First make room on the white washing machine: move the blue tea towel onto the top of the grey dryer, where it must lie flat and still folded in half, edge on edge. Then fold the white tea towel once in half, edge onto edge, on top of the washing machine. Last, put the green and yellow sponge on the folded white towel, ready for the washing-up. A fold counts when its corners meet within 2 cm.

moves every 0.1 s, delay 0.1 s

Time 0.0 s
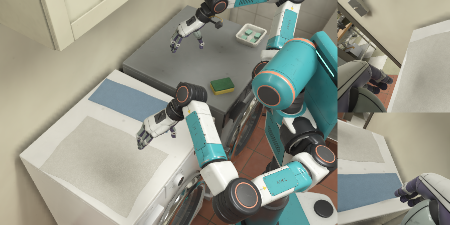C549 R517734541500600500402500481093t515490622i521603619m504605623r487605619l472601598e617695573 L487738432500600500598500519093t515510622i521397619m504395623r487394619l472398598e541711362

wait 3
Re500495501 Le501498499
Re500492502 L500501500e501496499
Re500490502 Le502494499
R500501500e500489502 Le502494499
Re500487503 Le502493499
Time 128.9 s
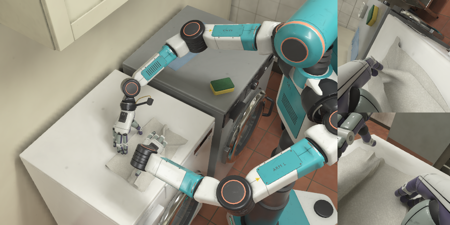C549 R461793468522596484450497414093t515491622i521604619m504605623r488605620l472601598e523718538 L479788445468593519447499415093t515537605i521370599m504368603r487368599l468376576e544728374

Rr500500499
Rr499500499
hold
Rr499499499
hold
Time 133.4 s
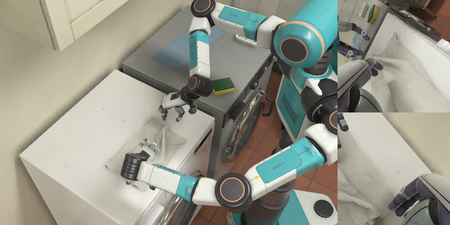C549 R499780487501600499404501527037t515522622i521573623m504573623r487574619l473576607e533704558 L472785434468593519447499415093t515537605i521370599m504368603r487368599l468376576e543726375

R481517492500511500500t500499500i500499500l500499500
R489520496t500501500l500499500
R497522499500502501500t500509498i500495499m500497499
R501519501t500500501i501500500m500499500
R501513500i500501500m500500501
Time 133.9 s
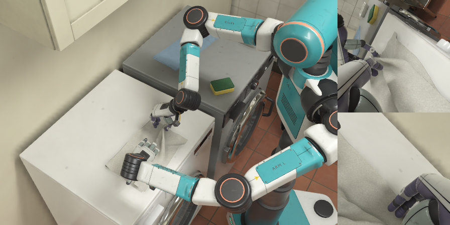C549 R490790484500600500409500542026t515528621i521569622m504570622r487572619l473573608e527711548 L472785434468593519447499415093t515537605i521370599m504368603r487368599l468376576e543726375

R501506500t500495501m500501501
Rt500498500m500501500
hold
hold
hold
R500501500
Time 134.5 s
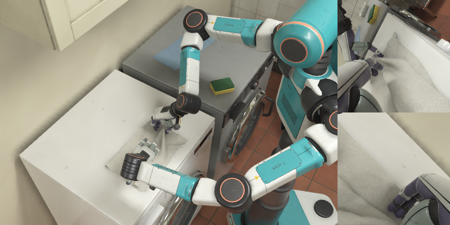C549 R490793484500600500409500542032t515524622i521571623m504571623r487572619l473573608e527712548 L472785434468593519447499415093t515537605i521370599m504368603r487368599l468376576e543726375

R500502500
R500503500
R501504500
R501504500
hold
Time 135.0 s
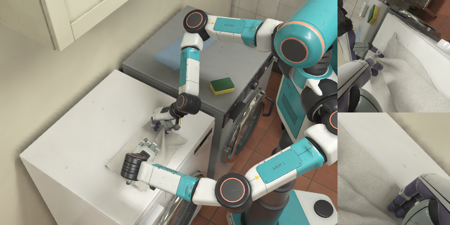C549 R490793484500600500409500542032t514524621i521571623m504571623r487572619l473573608e527712547 L472785434468593519447499415093t515537605i521370599m504368603r487368599l468376576e543726375

hold
R501504500t501494500i500504500m500505500r500504500l500503500
R503504500t501489500i500508500m500510500r500508500l500506499
R504503499t501484500i500511500m500515500r500511500l500509499
R505503499t501479500i500512500m500519500r500511500l500511498
R505503499t501476500i500514500m500520500r500511500l500512497
R505504499t501475499i500512499m500520499r500511500l500510497
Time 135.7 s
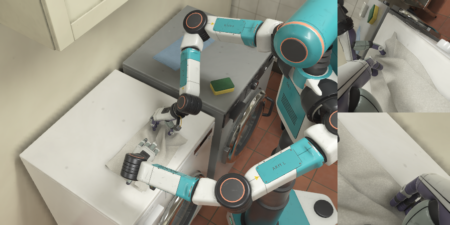C549 R491794483500600500409500542065t515508621i521586623m504590622r487586620l472586605e527713547 L472785434468593519447499415093t515537605i521370599m504368603r487368599l468376576e543726375

R505504498t501476497i500510498m500518498r500511500l500508497
R505503498t501478497i500509498m500509500r500508500l500508497
R505503499t501481496i500510497m500507500r500510500l500507497
R504502499t500492500i501511497m500505501l499507496
R504503499t499506503l499506497
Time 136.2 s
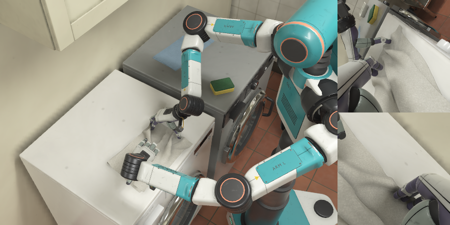C549 R493794482500600500409500542093t517478618i521601620m504607622r487600620l472597601e527713547 L472785434468593519447499415093t515537605i521370599m504368603r487368599l468376576e543726375

R504503499500500499500t500512504i500502499
R504503499t499512503m500499501r500501500
R504504499t499511502i500498501m500497501r500502500
R504504499t499509502m500495502
R504504499t499509502m500493502r500502500
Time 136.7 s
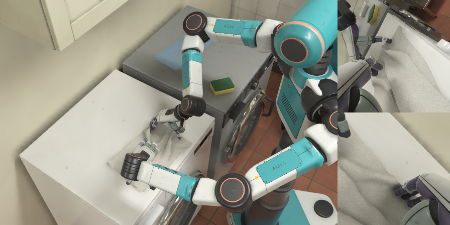C549 R495794481500600500409500542093t515487621i521604619m504612622r487604620l471602598e526714546 L472785434468593519447499415093t515537605i521370599m504368603r487368599l468376576e543726375

R504504499m500492502
R505504499m500492501
R505504500t500507501m500492501
R505504500t500506501
R505505499t500504501m500495501
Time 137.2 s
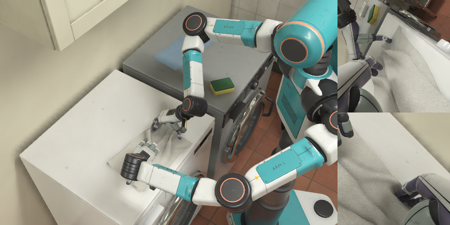C549 R496794481500600500409501542093t515492622i521604619m504605623r487606620l471602598e526714546 L472785434468593519447499415093t515537605i521370599m504368603r487368599l468376576e543726375

R506505499
Rt499501501
R504505500t500499501
Rm500498500
Rt500498500m500499500
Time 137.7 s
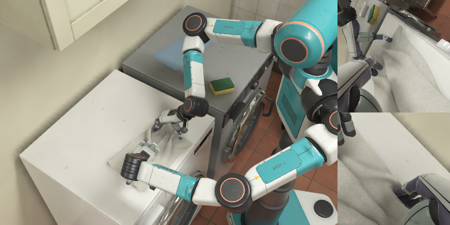C549 R497794480501600500409501542093t514494623i521604619m504603623r487606620l471602598e526714546 L472785434468593519447499415093t515537605i521370599m504368603r487368599l468376576e543726375

Rt500498500
Rt500498500m501500501
R503499500500498500500t501498500 L504498498500499500500
R503487500500495500500m501500500 L512496496499496499500
R499478500498492501500t501499499 L520495495499493499500
R494475500497488502500m499501499 L525494497499491499500
R492481501496485501500e510483519 L524495500500490499500e515496473
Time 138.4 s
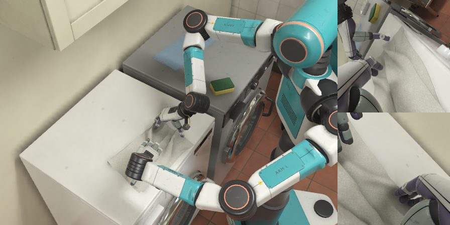C549 R497789480500600499407501536093t515490623i521604619m505603623r487606620l471602598e528712549 L477784433468593516452498412093t515537605i521370599m504368603r487368599l468376576e547726368

R492489501496484501500m499502500e511485519 L516498502500488498500
R493495501496484501500m500501500 L511499504499487498500
R493498501496485501500 L512500506499486498500
R493498502496487501500 L515499507499485498500
R494498501497490501500 L517499509498484498500
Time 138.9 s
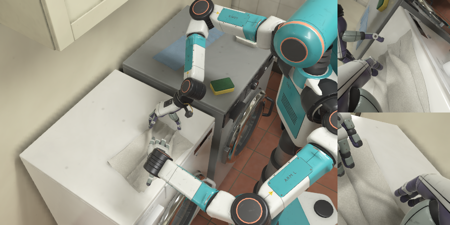C549 R493783480500600492400501508093t515490622i521604619m504605623r487606620l471602598e534705558 L486783434468594507473498404093t515537605i521370599m504368603r487368599l468376576e553724358

R494498500498491501500 L518499510498483498500
R494499501498491501500 L518500510499482497500
R495499501497491500500 L518500510499482497500
R495499501497492500500 L519500511499482498500
R495499500498492501500 L519499511499482498500
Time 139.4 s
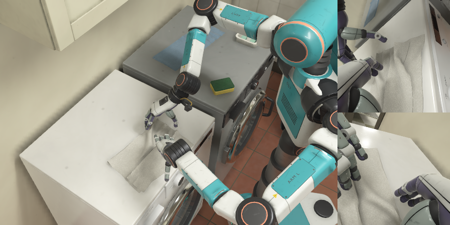C549 R490783481501599486401500487093t515490622i521604619m504605623r487606620l471602598e538704563 L496783439473596493509495401093t515537605i521370599m504368603r487368599l468376576e555722353

R495499500498492501500 L519500510498482497500e499503502
R495499500497491500500 L518500510498482497500
R494498501497491500500 L517500510499482498500
R494498501498492501500 L517499510499482498500
R495499500498492501500e500492501 L518500510498482498500
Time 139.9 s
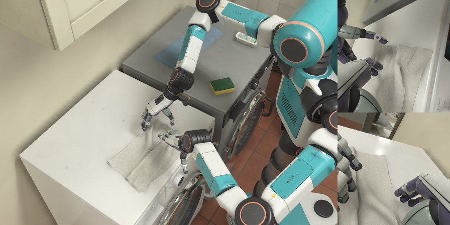C549 R486782480503598482404498471093t515490622i521604619m504605623r487606620l471602598e540702565 L506783444481597482541491409093t515537605i521370599m504368603r487368599l468376576e555726356

R495499500498491500500e499491500 L518500510498482497500
R494499501498491500500 L518499510499483497500
R494500501497489501500 L515500509499484498500
R493499500496486501500 L511500508498485499500
R493499500496485501500e495488496 L508500506498489499500
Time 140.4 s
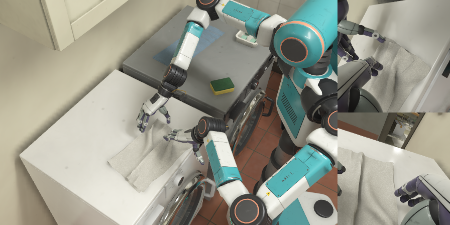C549 R483782481506598479411495454093t515490622i521604619m504605623r487606620l471602598e539698565 L515783449492597475568487428093t515537605i521370599m504368603r487368599l468376576e553733363

R494500500497488501500e493489493 L505500504499493499500
R498502499497489500500e492486492 L504500503500495499500
R498501500497490500500e488481487 L504500503500496499500e499502502
R494506502498493501500 L506502508499495499500e495504512
R493512501499494501500 L506502516499494499500
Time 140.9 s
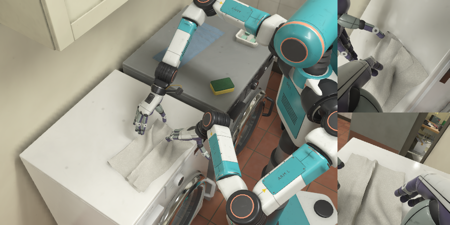C549 R481783480510596474424491436093t515490622i521604619m504605623r487606620l471602598e534692560 L518783451497596473576485437093t515537605i521370599m504368603r487368599l468376576e551735368

R497520501499494500500 L508504520499493499500
R497519501498495501500 L506503518499494500500
R499517500498495501500 L504502513499495500500
R501511500 L502501508
R501504501 L501500504500499500500
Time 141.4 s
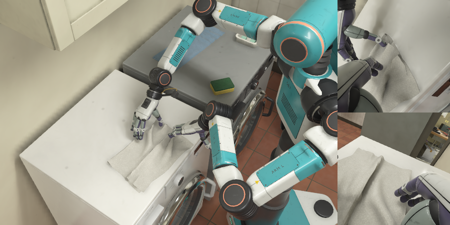C549 R479791480511596473430488430093t515490622i521604619m504605623r487606620l471602598e537707562 L521785460501596472582483446093t515537605i521370599m504368603r487368599l468376576e549738377

Rt499500500
Rt498500500
hold
R501502500
hold
Rt497501500
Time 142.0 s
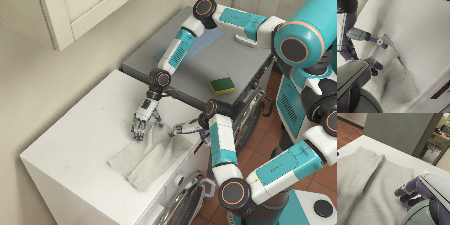C549 R479792481512596473430488430093t516490622i521604619m504605623r487606620l471602598e537708562 L521785461502596472583483446093t515537605i521370599m504368603r487368599l468376576e548739378

R501503500
hold
Rt496501501
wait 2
R502503501t495502500
R500503502
R497504504
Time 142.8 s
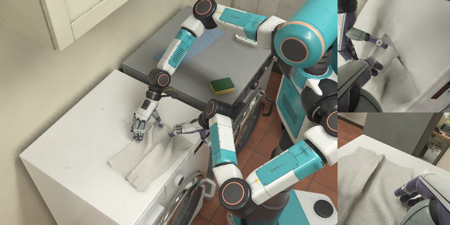C549 R478792481512596473430489430093t517490622i521604619m504605623r487606620l471602598e537708561 L521785460502596472583483446093t515537605i521370599m504368603r487368599l468376576e548739378

R493504507
R490503510t494503500
R489503510t493503500
R490504509
R492504507t493503500
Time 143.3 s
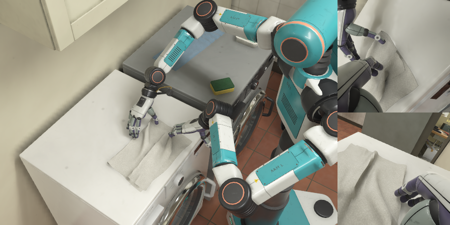C549 R473792485512596473430489430093t517489622i521604619m504605623r487606620l471602598e537711561 L521785460502596472583483446093t515537605i521370599m504368603r487368599l468376576e548739378

R495504505t492504500
R498504503
R500504501t491504500
Rt491504500
hold
R500500500500500500500t491504500
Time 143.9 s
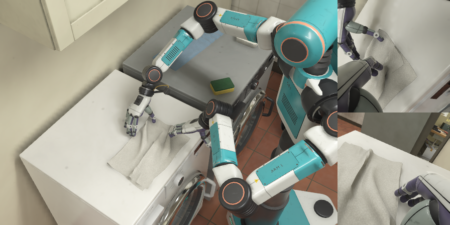C549 R471792486512596473430489430093t517490622i521604619m504605623r487606620l471602598e537712561 L522785460502596472583483446093t515537605i521370599m504368603r487368599l468376576e548739378

R500499500t491504500
R501497500499499502500
R506496502t497501500
R510495505t500500501
R511498507t505498500
